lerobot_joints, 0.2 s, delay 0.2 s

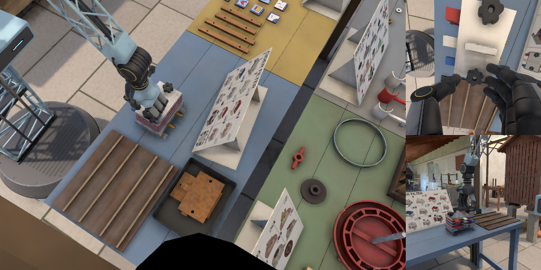R joints -27 39 -14 106 15 37 0, 682 180 152, 0 0 -100, 100 6 0, 53, tips 0 -39 176, 30 36 178, 0 37 178, -30 36 178. Torso joints 580. Base. Camera 1105 -264 1222, -16 38 -91, 89 45 3
{"j1.pos": -27.0, "j2.pos": 39.0, "j3.pos": -14.1, "j4.pos": 106.0, "j5.pos": 14.8, "j6.pos": 36.7, "j7.pos": 0.3, "grip.pos": 35, "thumb_x.pos": 0.0, "thumb_y.pos": -39.3, "thumb_z.pos": 175.5, "index_x.pos": 30.3, "index_y.pos": 35.6, "index_z.pos": 177.7, "middle_x.pos": 0.0, "middle_y.pos": 36.7, "middle_z.pos": 178.3, "ring_x.pos": -30.3, "ring_y.pos": 35.9, "ring_z.pos": 177.5, "t1.pos": 579.6, "forward.pos": 0.0, "left.pos": 0.0, "turn_left.pos": 0.0}

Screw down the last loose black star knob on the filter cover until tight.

{"j1.pos": -16.6, "j2.pos": 38.2, "j3.pos": -0.8, "j4.pos": 105.9, "j5.pos": 0.7, "j6.pos": 35.8, "j7.pos": -38.5, "grip.pos": 35, "thumb_x.pos": 0.0, "thumb_y.pos": -39.8, "thumb_z.pos": 175.4, "index_x.pos": 30.3, "index_y.pos": 35.3, "index_z.pos": 177.6, "middle_x.pos": 0.0, "middle_y.pos": 37.3, "middle_z.pos": 178.0, "ring_x.pos": -30.3, "ring_y.pos": 35.7, "ring_z.pos": 177.4, "t1.pos": 579.6, "forward.pos": 0.0, "left.pos": 0.0, "turn_left.pos": 0.0}
